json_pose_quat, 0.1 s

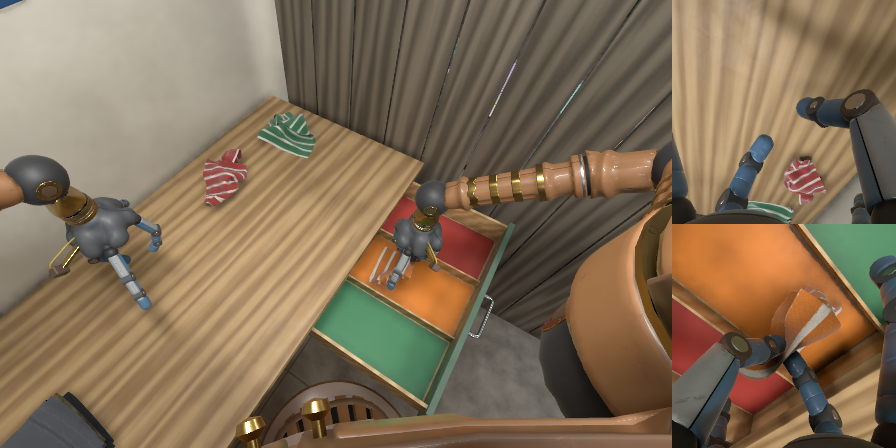R 489 -351 853, 0 0 -100, 75 66 0, 2, tips 0 -10 178, 115 0 177, 0 11 177, -116 0 176. L 581 341 1040, 4 -8 -100, -21 98 -8, 44, tips 0 32 179, 146 0 157, 0 -31 179, -146 0 157. Base. Head -15 57. Camera 104 -18 1737, 52 -14 -84, -26 -97 0
{"right": {"position": [0.489, -0.351, 0.853], "rotation": [0.000, 0.413, 0.911, 0.000], "gripper": 0.002, "thumb": [0.000, -0.010, 0.178], "index": [0.115, 0.000, 0.177], "middle": [0.000, 0.011, 0.177], "ring": [-0.116, 0.000, 0.176]}, "left": {"position": [0.581, 0.341, 1.040], "rotation": [0.014, -0.104, 0.994, -0.040], "gripper": 0.044, "thumb": [0.000, 0.032, 0.179], "index": [0.146, 0.000, 0.157], "middle": [0.000, -0.031, 0.179], "ring": [-0.146, 0.000, 0.157]}, "base": [0.000, 0.000, 0.000], "head": [-0.261, 0.995]}

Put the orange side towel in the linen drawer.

{"right": {"position": [0.479, -0.360, 0.842], "gripper": 0.000, "thumb": [0.000, 0.000, 0.173], "middle": [0.000, -0.001, 0.170], "ring": [-0.115, 0.000, 0.177]}, "left": {"index": [0.146, 0.000, 0.158], "middle": [0.000, -0.032, 0.179]}}
